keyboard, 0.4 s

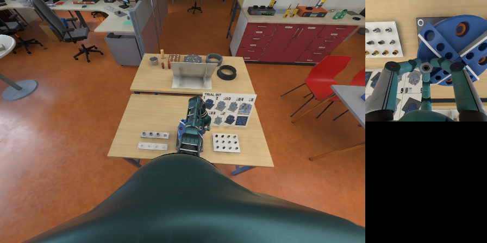R 133 763 417, 0 100 0, -82 0 58, 24, tips 0 -20 151, 17 10 152, -18 11 152. Camera 962, 0 85 53, 100 0 0

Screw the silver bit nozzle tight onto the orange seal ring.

> r2 e1 x15 thumb 0 -6 3 index 8 4 5 middle -7 4 4
